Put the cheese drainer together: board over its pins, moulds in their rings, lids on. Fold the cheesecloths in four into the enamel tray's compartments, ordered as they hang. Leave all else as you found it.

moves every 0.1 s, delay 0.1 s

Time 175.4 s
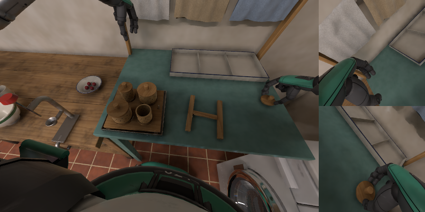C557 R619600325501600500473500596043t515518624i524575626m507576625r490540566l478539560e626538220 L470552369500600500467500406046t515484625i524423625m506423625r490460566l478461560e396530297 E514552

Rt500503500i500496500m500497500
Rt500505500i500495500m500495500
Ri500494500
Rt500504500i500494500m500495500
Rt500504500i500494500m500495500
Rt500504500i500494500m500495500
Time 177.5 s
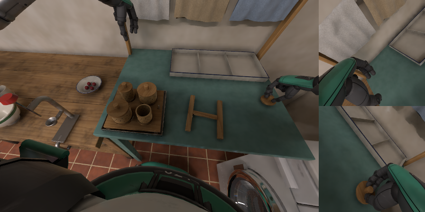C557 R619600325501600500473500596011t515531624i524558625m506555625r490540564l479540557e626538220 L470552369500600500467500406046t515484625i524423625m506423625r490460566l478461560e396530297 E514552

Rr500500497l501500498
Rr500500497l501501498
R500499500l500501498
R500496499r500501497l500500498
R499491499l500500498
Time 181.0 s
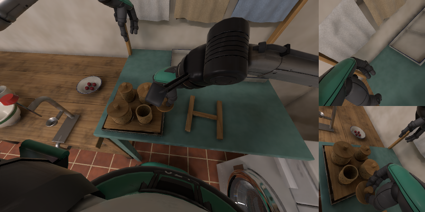C557 R500571302500600499441501580010t514531624i523558625m506554625r490543556l478542551e598538273 L470552369500600500467500406046t515484625i524423625m506423625r490460566l478461560e396530297 E514552

R466504497t501509497i499493497
R475506498500499501500t502511497i499492497
R485508499t501509497i499493497
R493509500t501508498i499494498m500499500
R498508499
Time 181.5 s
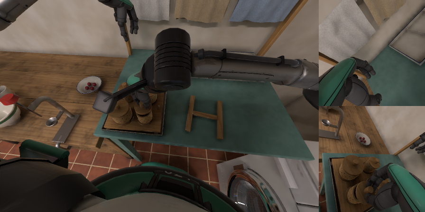C557 R484574301500600499439501579010t514531624i524557625m506554625r490543556l478542551e584538282 L470552369500600500467500406046t515484625i524423625m506423625r490460566l478461560e396530297 E514552

R500506499i498494498
R501503499
hold
hold
R500500500
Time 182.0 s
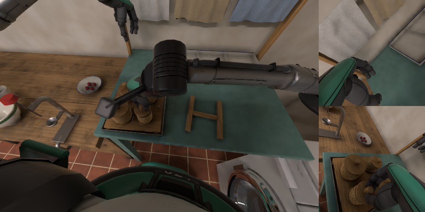C557 R484576301500600500439500579010t514531624i523558625m506555625r490543556l478542551e584540282 L470552369500600500467500406046t515484625i524423625m506423625r490460566l478461560e396530297 E514552

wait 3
R500500500
hold
R500501501
R500501501
R500502501
R500503500
R500504500
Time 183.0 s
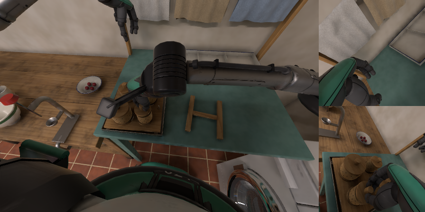C557 R484577301500600500439500579010t514531624i523558625m506555625r490543556l478542551e584540282 L470552369500600500467500406046t515484625i524423625m506423625r490460566l478461560e396530297 E514552

R500504500
R500504500
R501504500
R500504500
R500504500
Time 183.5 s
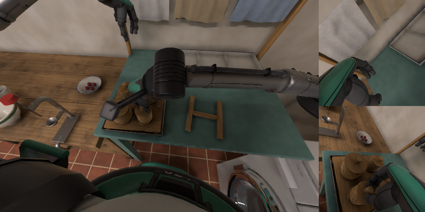C557 R484579301500600500439500579010t514531624i523558625m506555625r490543556l478542551e584541282 L470552369500600500467500406046t515484625i524423625m506423625r490460566l478461560e396530297 E514552

R500503499
hold
R500501500
Rt502509498i499493498m500497499
Rt502510497i499492497m500497498
Rt502512497m500496498
hold
R500502499m499497499
hold
R500503500
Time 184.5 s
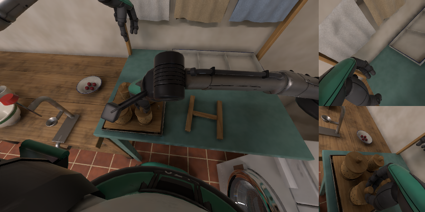C557 R484580301499600500439500579010t514531624i524557625m506554625r490543556l478542551e584542281 L470552369500600500467500406046t515484625i524423625m506423625r490460566l478461560e396530297 E514552

hold
R500502500
hold
hold
hold
R500500500
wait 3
R500500500
hold
Rt503512497i498491497
hold
Rt502511497i498492497m500498499 Lt500501500i500499500m501499500
Rt501505499i499497499m500499500 Lm501498500
Rt499500500i500501500m500501500
Rt500499500 Lm500499500
Rt500498500i500502500m500502500
Rt500498500i500502500m500503500
Rt500496500i500504500m500504500
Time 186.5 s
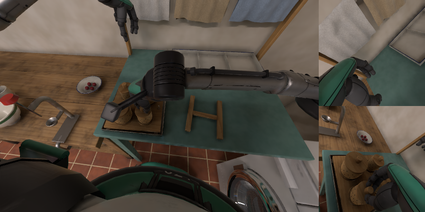C557 R484580301500600500439500579013t514529624i524559625m506556625r490543556l478542551e584542281 L470552369500600500467500406048t515484625i524422625m507422625r490460566l478461560e396530297 E514552

Rt501490500i500510500m500514500r500498504l500498503
Rt501483499i500515500m500518500r500499503l500499503
Rt502480499i500515500m500518500r500498507l501498506
Rt501487499l501499503
Rt500499500r500500504
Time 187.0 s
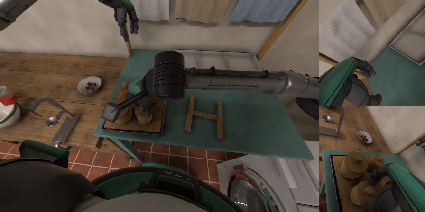C557 R484580301500600500439500579050t515511624i524575625m506576625r490541561l478540555e584542281 L470552369500600500467500406048t515484625i524422625m507422625r490460566l478461560e396530297 E514552

Rt499506501r500500502l500500502
Rr500500502
hold
Rr500500502l500500502
R500500500 L501499499
R500497500
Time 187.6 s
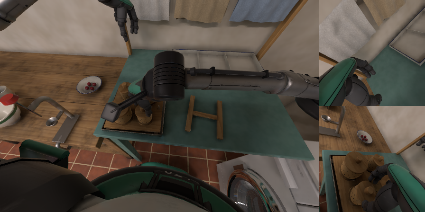C557 R484580301500600500439500579048t515515624i524578625m506578625r490541565l478540558e584542281 L470552369500600500467500406048t515484625i524422625m507422625r490460566l478461560e396530297 E514552

R500493500l501499501 L500498500
R501485500 L500495500
R502479500 L500492499
R507476503501503500500 L502488498501501498500
R514475506502505500500 L504485498502501497500
